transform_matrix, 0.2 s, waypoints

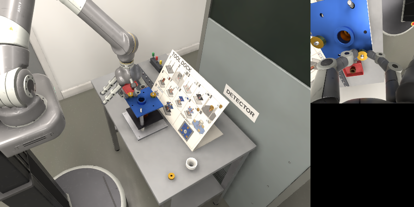R 466 73 998, 0 0 -100, -98 22 0, 19, tips 0 -22 175, 30 126 156, 0 21 177, -30 126 156. Base. Camera 211 -651 1792, 31 58 -75, 88 -48 -1
matrix: -0.220 -0.975 -0.004 0.466 -0.975 0.220 -0.003 0.073 0.004 0.004 -1.000 0.998; gripper: 0.019; thumb: 0.000 -0.022 0.175; index: 0.030 0.126 0.156; middle: 0.000 0.021 0.177; ring: -0.030 0.126 0.156
base: 0.000 0.000 0.000

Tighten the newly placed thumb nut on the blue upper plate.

matrix: -0.219 -0.976 -0.003 0.467 -0.976 0.219 0.002 0.076 -0.001 0.003 -1.000 1.000; gripper: 0.005; thumb: 0.000 -0.019 0.174; index: 0.030 0.125 0.155; middle: 0.000 0.016 0.176; ring: -0.030 0.127 0.155
base: 0.000 0.000 0.001
